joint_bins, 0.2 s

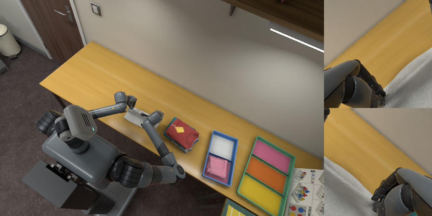R joints 27 45 -53 113 24 -72 61, 529 -110 897, -13 3 -99, 99 8 -13, 0, tips 17 45 121, 24 57 125, 6 57 124, -13 50 121. L joints 16 25 -38 109 11 -80 45, 531 95 894, -13 -3 -99, -99 6 13, 0, tips 16 -39 124, 24 -50 125, 6 -54 126, -13 -48 121. Torso joints 738. Base. Camera -33 -331 2115, 48 16 -86, 49 -86 11

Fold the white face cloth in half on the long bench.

126 131 130 136 128 123 130 0 128 128 128 128 128 128 128 128 128 128 128 128 127 128 129 135 130 120 128 1 128 128 128 128 128 128 128 128 128 128 128 128 128 128 128 128
